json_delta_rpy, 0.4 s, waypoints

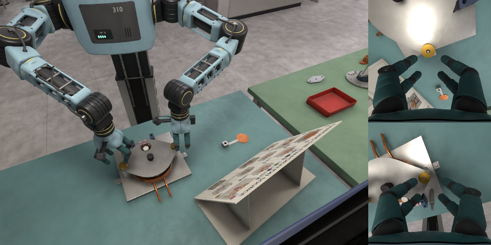R 529 -7 975, 1 0 -100, -5 -100 0, 44, tips 18 -30 131, 19 30 131, -19 26 130, -19 -26 130. L 480 220 961, 0 0 -100, -100 5 0, 44, tips 18 29 131, 19 -31 131, -19 -25 130, -19 25 130. Base. Camera 955 197 1555, -69 5 -72, 11 99 -3

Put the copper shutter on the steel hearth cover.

{"right": {"position": {"x": 31.8, "y": -86.7, "z": 40.0}, "rotation": {"roll": -0.1, "pitch": 0.2, "yaw": 0.0}, "grip": 0.39, "thumb": {"thumb_x": 0.0, "thumb_y": 0.5, "thumb_z": 0.0}, "index": {"index_x": 0.0, "index_y": -0.1, "index_z": 0.2}, "middle": {"middle_x": 0.0, "middle_y": 3.1, "middle_z": 0.5}, "ring": {"ring_x": 0.0, "ring_y": -4.1, "ring_z": 0.4}}, "left": {"position": {"x": -22.6, "y": 75.3, "z": -13.4}, "rotation": {"roll": -0.2, "pitch": 0.1, "yaw": 43.4}, "grip": 0.38, "thumb": {"thumb_x": -0.3, "thumb_y": 0.0, "thumb_z": 0.0}, "index": {"index_x": 0.0, "index_y": 1.2, "index_z": 0.1}, "middle": {"middle_x": 0.0, "middle_y": -3.2, "middle_z": 0.5}, "ring": {"ring_x": 0.0, "ring_y": 3.0, "ring_z": 0.5}}, "base": {"forward": 0.1, "left": -0.5, "turn_left": 0.0}}
